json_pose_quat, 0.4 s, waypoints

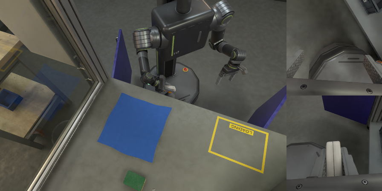R 194 -105 552, 39 72 -57, 87 -49 -1, 24. L 304 237 584, 19 -26 -95, 3 -96 27, 110. Camera 739 -429 1666, -46 9 -88, 37 93 -9
{"right": {"position": [0.194, -0.105, 0.552], "rotation": [0.237, -0.765, -0.449, -0.397], "gripper": 0.024}, "left": {"position": [0.304, 0.237, 0.584], "rotation": [0.135, 0.986, 0.026, 0.093], "gripper": 0.110}}

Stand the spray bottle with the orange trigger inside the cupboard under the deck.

{"right": {"position": [0.208, -0.118, 0.528], "rotation": [0.224, -0.779, -0.425, -0.404], "gripper": 0.000}, "left": {"position": [0.304, 0.237, 0.583], "rotation": [0.135, 0.986, 0.026, 0.092]}}
